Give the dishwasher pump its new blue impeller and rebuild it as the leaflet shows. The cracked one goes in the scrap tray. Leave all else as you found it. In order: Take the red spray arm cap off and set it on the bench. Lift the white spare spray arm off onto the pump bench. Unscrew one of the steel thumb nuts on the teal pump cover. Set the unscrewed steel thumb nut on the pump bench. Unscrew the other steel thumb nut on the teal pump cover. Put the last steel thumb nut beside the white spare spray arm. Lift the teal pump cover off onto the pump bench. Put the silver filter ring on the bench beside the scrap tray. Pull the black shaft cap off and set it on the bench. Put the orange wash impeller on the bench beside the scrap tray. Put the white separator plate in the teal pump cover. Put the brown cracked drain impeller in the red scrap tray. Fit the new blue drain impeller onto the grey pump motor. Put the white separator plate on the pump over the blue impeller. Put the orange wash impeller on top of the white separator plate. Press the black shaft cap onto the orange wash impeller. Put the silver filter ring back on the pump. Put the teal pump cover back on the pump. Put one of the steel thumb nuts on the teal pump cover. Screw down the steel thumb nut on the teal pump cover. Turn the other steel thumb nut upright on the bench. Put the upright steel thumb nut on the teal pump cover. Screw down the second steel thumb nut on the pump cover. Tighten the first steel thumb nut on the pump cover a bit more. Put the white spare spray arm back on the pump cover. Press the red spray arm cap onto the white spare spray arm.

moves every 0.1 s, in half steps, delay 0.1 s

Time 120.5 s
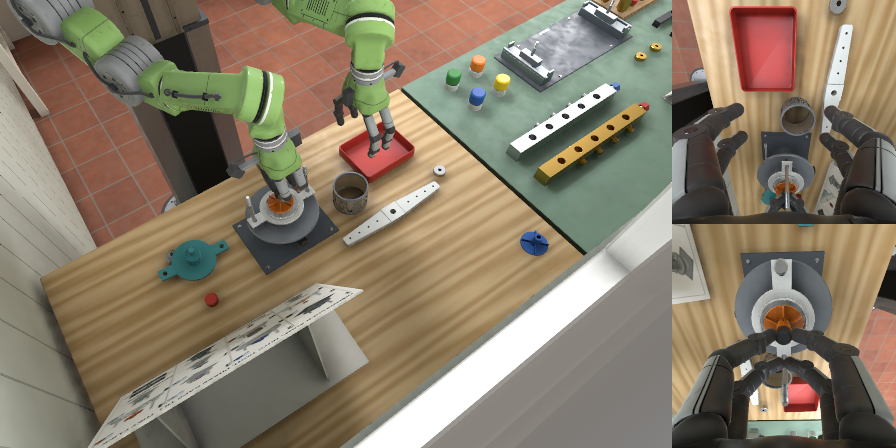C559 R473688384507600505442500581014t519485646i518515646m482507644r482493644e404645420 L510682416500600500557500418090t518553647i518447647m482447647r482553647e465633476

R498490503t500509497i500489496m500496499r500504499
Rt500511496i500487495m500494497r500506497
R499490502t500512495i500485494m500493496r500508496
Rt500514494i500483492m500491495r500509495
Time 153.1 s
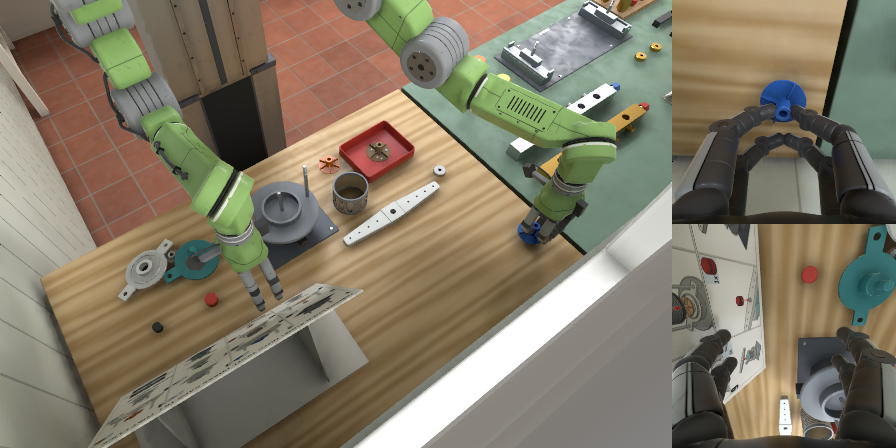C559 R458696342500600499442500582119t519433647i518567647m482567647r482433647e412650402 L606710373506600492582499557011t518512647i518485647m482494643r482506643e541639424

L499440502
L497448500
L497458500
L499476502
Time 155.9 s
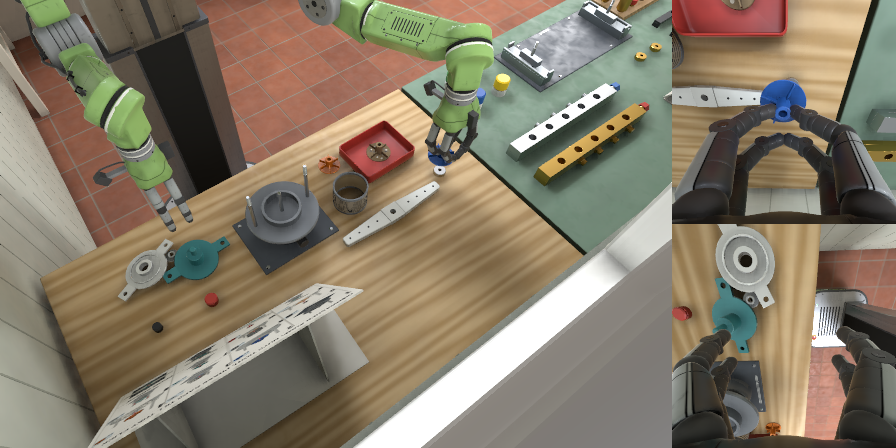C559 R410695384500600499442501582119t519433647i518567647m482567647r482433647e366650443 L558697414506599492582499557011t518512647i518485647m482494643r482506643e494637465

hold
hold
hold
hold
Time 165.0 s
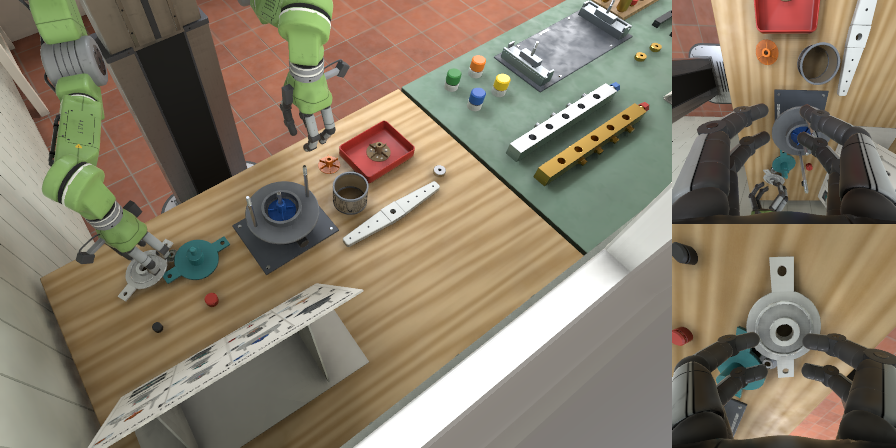C559 R399716360514599496415514551044t519467634i518527630m482528630r482473630e368655436 L485678413496600496557499418034t518525647i518475647m482475646r482525646e456637481

Rt500501499i500499500m500498500r500501500 L521592558506500495500e484538545
Rt500502500i500494498m500494498r500506498 L513600548
Rt500498500i500501500m500500499r500499500 L509600540502500497500
Rt500502498i500498499m500498499r500502499 L506592531502500497500
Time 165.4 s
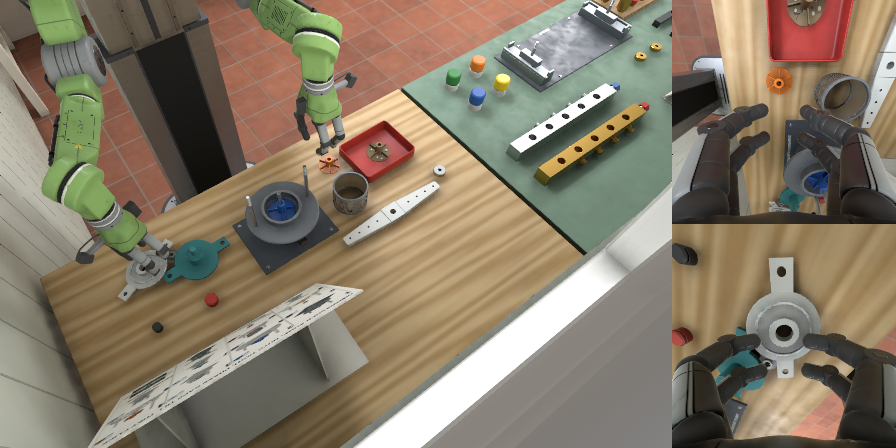C559 R399716360514599496415514551039t519470632i518525630m482525629r482475630e368656436 L488699423498600499557500418034t518525647i518475647m482475646r482525646e452646490

Rt500501499i500504501m500504501r500496501 L505576518
L503560509499500497500
L499532504
L499510502
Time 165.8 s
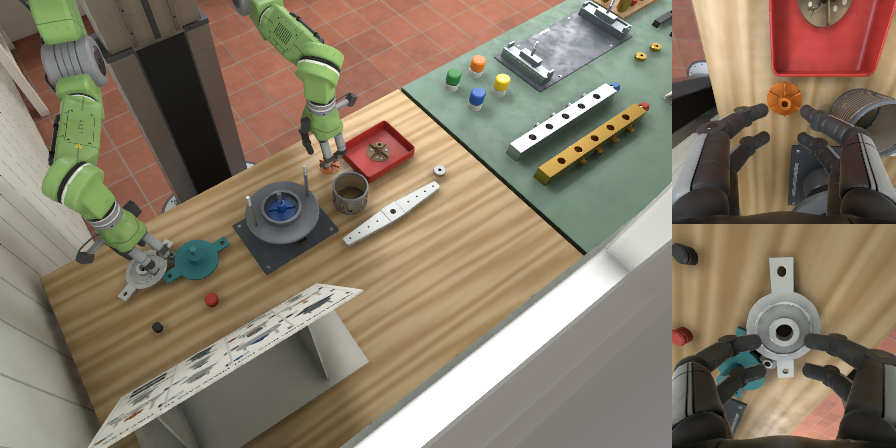C559 R399716360514599496415514551042t519471631i518528631m482528630r482472631e368656436 L489712425500600500557500418034t518525647i518475647m482475646r482525646e451651492

hold
hold
R499510502
R499520502
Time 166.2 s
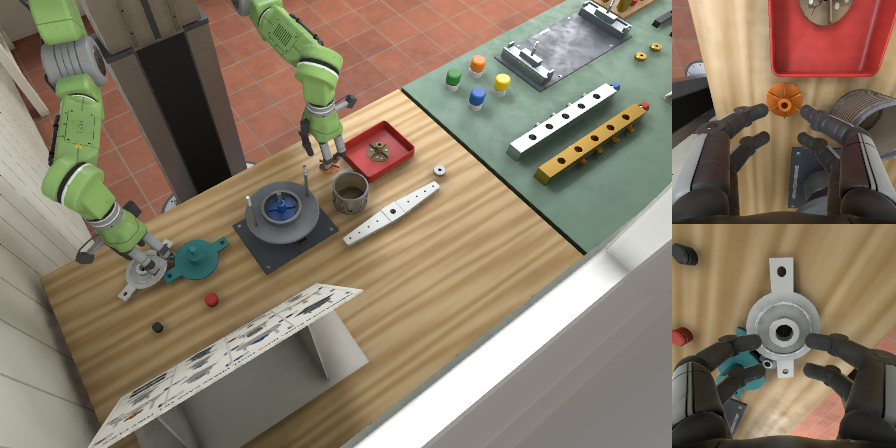C559 R399717360514599496415514551042t519471631i518529631m482529630r482471631e368656436 L489712425500600500557500418034t518525647i518475647m482475646r482525646e451651492

R500520500
R502514501
hold
R499502502
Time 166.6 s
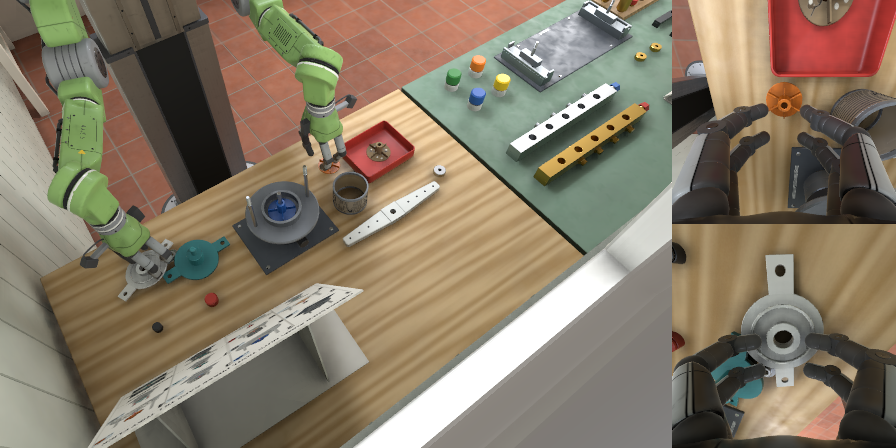C559 R399720360514599496415514551042t519471631i518529631m482529630r482471631e368657436 L489712425500600500557500418034t518525647i518475647m482475646r482525646e451651492

hold
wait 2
R501500503501498498500
R501502503
R501504503
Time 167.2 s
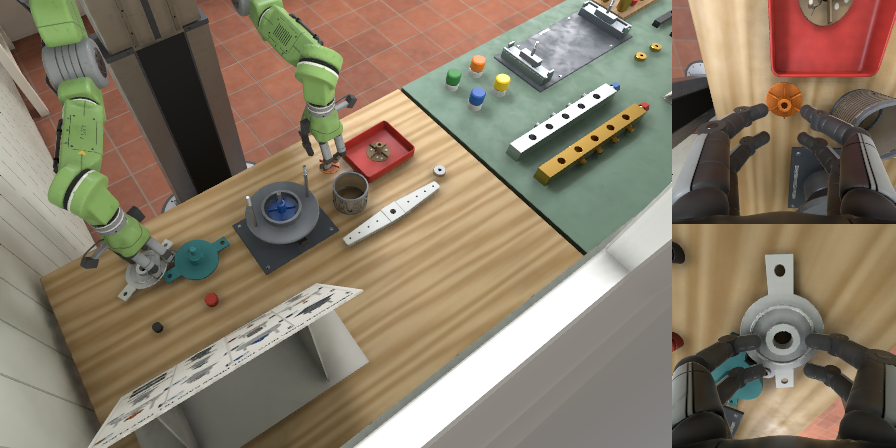C559 R399720360515599497415514551042t519471631i518529631m482529630r482471631e368657436 L489712425500600500557500418034t518525647i518475647m482475646r482525646e451651492

R499504502
R499504502
R500502500
hold
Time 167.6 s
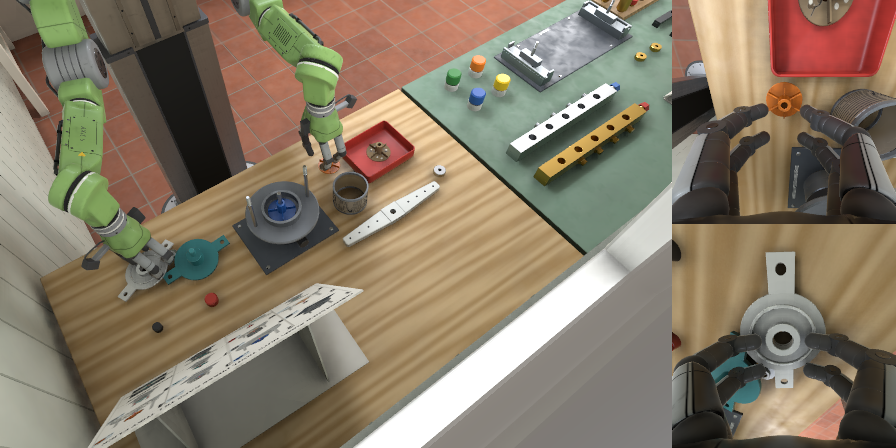C559 R399721360515599497415514551042t519471631i518529630m482529630r482471631e368657435 L489712425500600500557500418034t518525647i518475647m482475646r482525646e451651492

R501502503
hold
hold
Rt500505500i500498500m500497500r500503500
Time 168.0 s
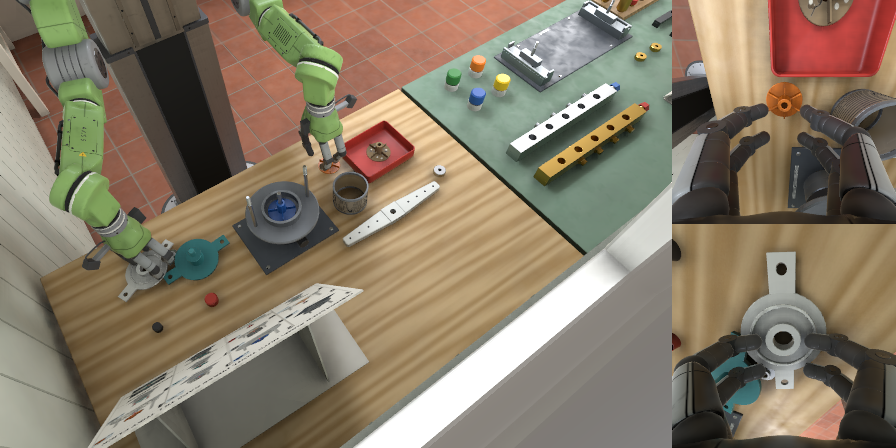C559 R400721360515599497415514550041t519471631i518528630m482529630r482471631e368657435 L489712425500600500557500418034t518525647i518475647m482475646r482525646e451651492

R499502502t500507500i500496500m500495500r500505500
Ri500495500r500505500
Rt500498500i500496501m500495500r500505500
R499502502i500501500m500495500r500505500
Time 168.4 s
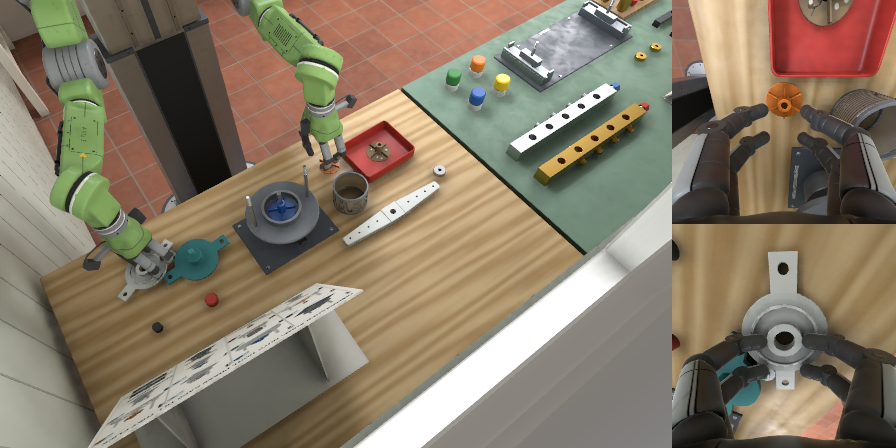C559 R399722360515599497415514550033t519476631i518525630m482524630r482476631e368657435 L489712425500600500557500418034t518525647i518475647m482475646r482525646e451651492

Ri500501500m500495500r500505500
Rm500495500r500505500
Rm500495500r500502500
Rt500502500i500499500m500499499r500502499
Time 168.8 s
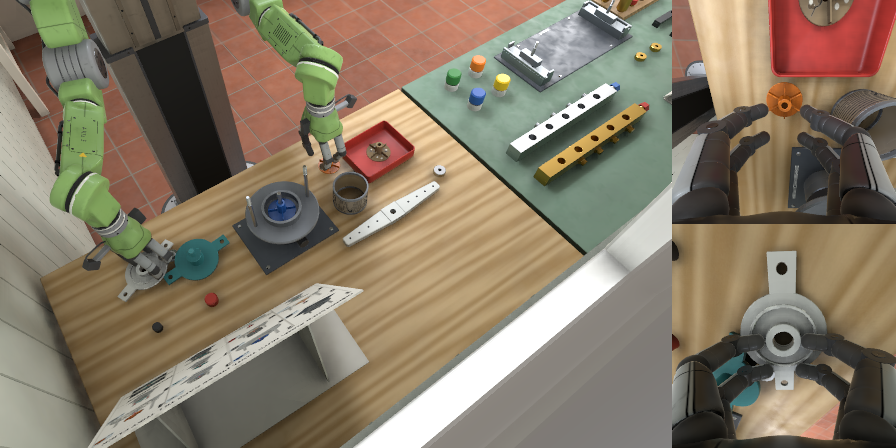C559 R399722360515599497415514550035t519474630i518525630m482519631r482481631e368657435 L489712425500600500557500418034t518525647i518475647m482475646r482525646e451651492

R500502500t500505499i500496499m500496498r500504498
Rt500506498i500492498m500493496r500507496
Rt500505498r500507496
R499502502t500506499i500491498m500493498r500507498
Rt500507498m500496499r500504499
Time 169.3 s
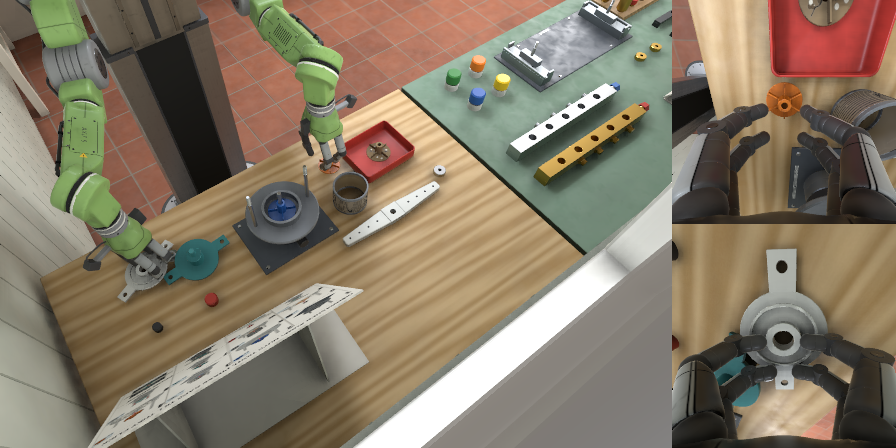C559 R400722360515599497415514550031t519476630i518523629m482514628r482486628e368657435 L489712425500600500557500418034t518525647i518475647m482475646r482525646e451651492

Rr500503500
Rm500498500r500502500
R499502502
hold
hold
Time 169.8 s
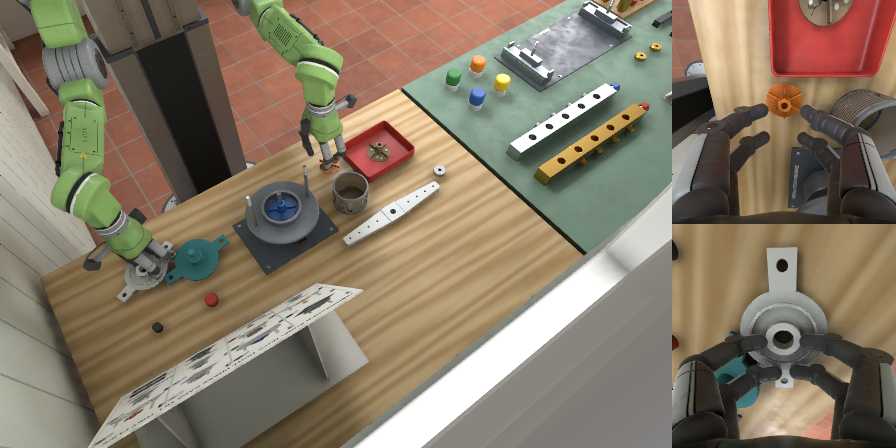C559 R400722360515599496415514550031t519477630i518523629m482513629r482490628e368657435 L489712425500600500557500418034t518525647i518475647m482475646r482525646e451651492

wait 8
Ri500491497m500499500
R501504503
hold
hold
R499496502
R499488502
R499480502m500501500r500499500
R499478502t500505498i500492497m500503501r500498501
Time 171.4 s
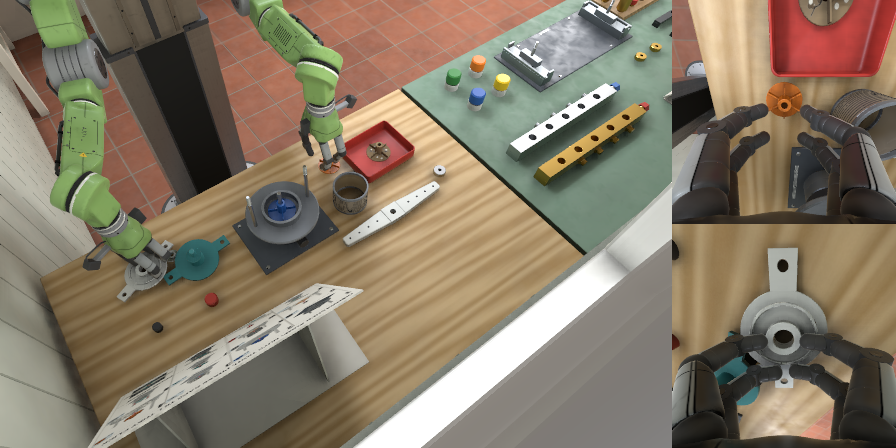C559 R400721360515599497415514550031t519477630i518523630m482513629r482490628e368657436 L489712425500600500557500418034t518525647i518475647m482475646r482525646e451651492

R498480503
R499478502499502502500
R500470500503510507500t500504498i500493498m500498498r500499500
R503462499505516513500
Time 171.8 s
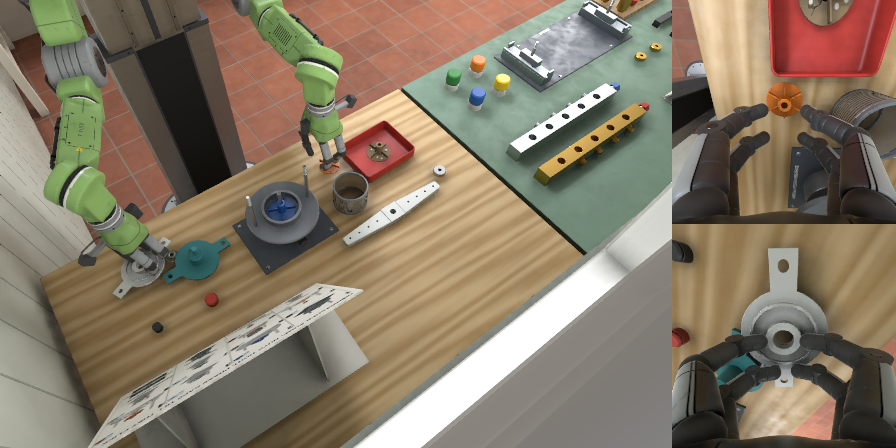C559 R399716360514599496415514552031t519477631i518523630m482515630r482489628e369656435 L489712425500600500557500418034t518525647i518475647m482475646r482525646e451651492

R507460497507518515500t500505497i500492497m500497498r500500499
R506464499505518513500t500505498i500492497m500497498r500501499
R503478499t500506497i500491496m500497498r500502499
R502490501501504503500t500504498i500494497m500501500r500499500
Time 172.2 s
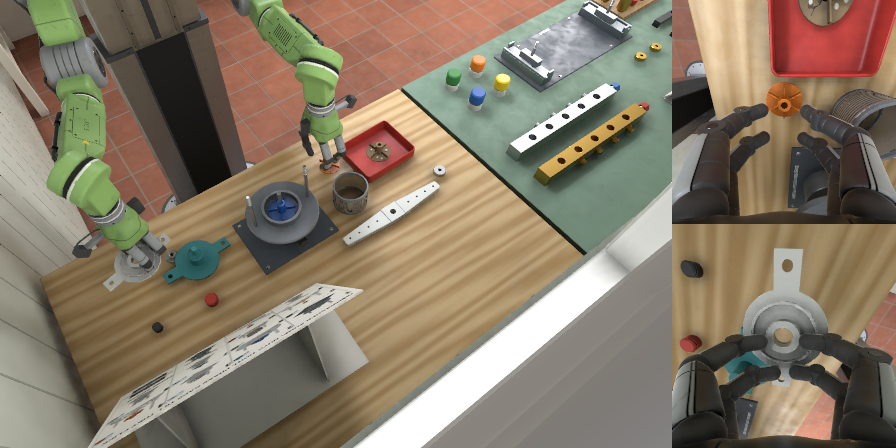C559 R400709359504600499422504562030t519477630i518523630m482512628r482489628e370653432 L489712425500600500557500418034t518525647i518475647m482475646r482525646e451651492

Rt500503499i500497499m500503502r500497502
R499498502
hold
Rr500499500
